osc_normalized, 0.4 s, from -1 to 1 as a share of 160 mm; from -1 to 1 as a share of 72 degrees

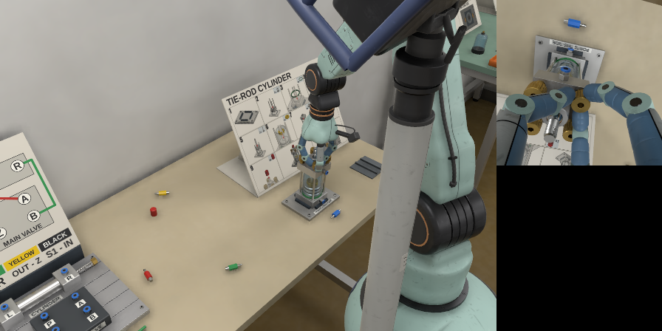R 384 -86 159, 0 0 -100, 16 99 0, 13, tips 0 -13 146, 14 5 146, -12 9 144. Base. Camera -307 653 916, 64 -47 -61, -60 -80 0

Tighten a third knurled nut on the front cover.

[-0.001, -0.001, -0.002, -0.001, 0.001, -0.108, 0.88, 0.000, 0.000, 0.000, -0.003, 0.007, 0.000, -0.003, -0.006, -0.002, 0.000, 0.000, 0.000]
